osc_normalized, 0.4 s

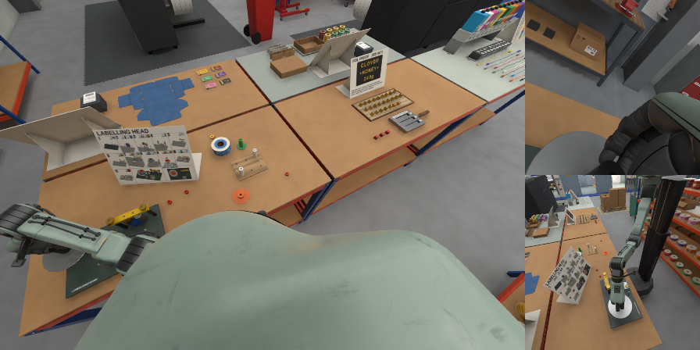R 521 611 168, 0 0 -100, 35 94 0, 30, tips 20 30 148, 31 79 150, 8 79 149, -13 51 68. Base. Head -26 59. Camera 91 -29 859, 45 -23 -86, -45 -89 0

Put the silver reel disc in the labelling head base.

[0.000, 0.004, -0.109, 0.000, 0.000, 0.000, 0.74, -0.006, -0.001, 0.001, 0.000, 0.000, 0.000, 0.003, 0.007, 0.006, 0.000, 0.000, 0.000, 0.000, 0.000, 0.000, 0.000, 0.000]
